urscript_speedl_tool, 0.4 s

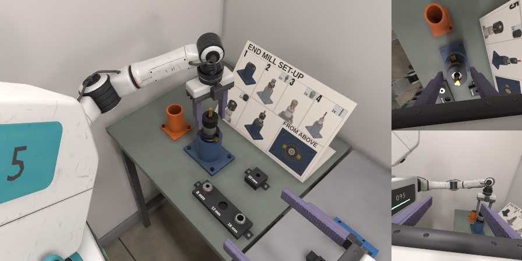R 103 500 230, -65 7 76, 76 2 65, 128. L 37 733 671, 2 100 1, 86 -2 51, 72. Camera 918, -1 76 65, 100 1 0

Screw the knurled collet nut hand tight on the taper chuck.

speedl(in_tool([0.000, 0.000, 0.000, 0.00, 0.00, 0.00]), a=5) # right
rq_move(0) # right
speedl(in_tool([0.001, -0.001, 0.001, 0.06, 0.02, -0.35]), a=5) # left
rq_move(112) # left
